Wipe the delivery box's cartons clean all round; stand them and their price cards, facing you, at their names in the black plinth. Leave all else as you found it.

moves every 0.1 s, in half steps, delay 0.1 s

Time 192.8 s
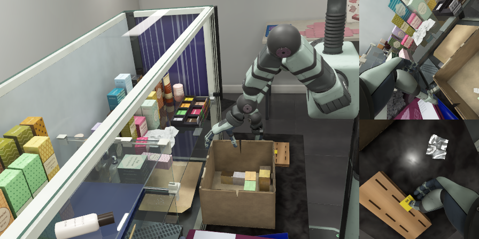C529 R584776644574565482437576514016t513525605i517554605m503553605r490554603e596671675 L520690535500600500597500477081t513510603i518411604m503411605r489410602e565585493

R506498498503500508500m500503502
R508498497503498508500
R510500499502498506500m500503501
R510500497m500502500
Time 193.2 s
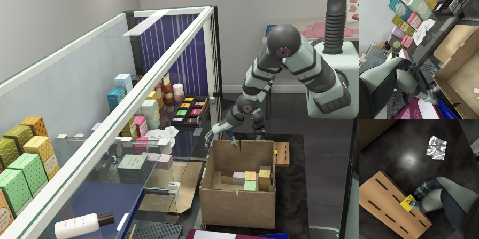C529 R585776644570569484432572515017t513525605i517554605m503554606r490554603e598670677 L520690535500600500597500477081t513510603i518411604m503411605r489410602e565585493

R512500497
R512500499m500501500
R512500499
R508500497
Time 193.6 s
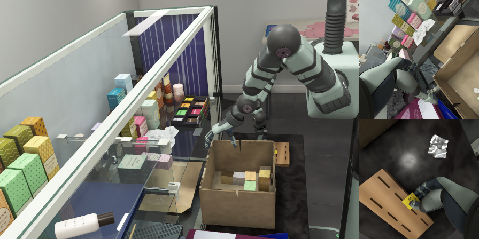C529 R587776644570569485432572515017t513525605i517554605m503555605r490554603e599670678 L520690535500600500597500477081t513510603i518411604m503411605r489410602e565585493

hold
Rm501500500
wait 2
R504500498t500504500i500497500m500498500r500496500
Rt500506500i500495500m500495500r500494500
R504498500r500494500
